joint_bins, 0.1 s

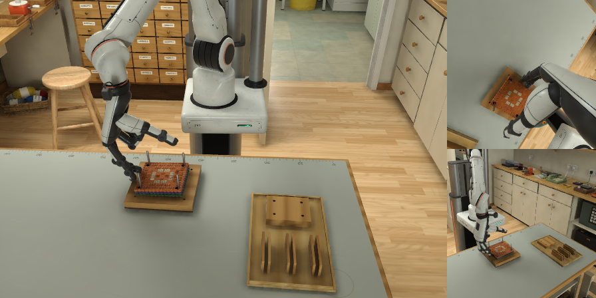R joints 29 13 107 -13 74 42, 521 -157 107, 6 69 -72, -6 -72 -69, 134, tips 22 -15 175, 34 146 178, 8 134 179, -15 57 94, -30 56 84. Torso joints 455. Base. Camera 1461 36 772, -83 0 -56, 0 100 1

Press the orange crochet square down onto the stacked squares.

128 128 128 128 128 128 255 128 128 128 128 128 128 128 131 127 128 128 128 128 128 128 128 128 128 128
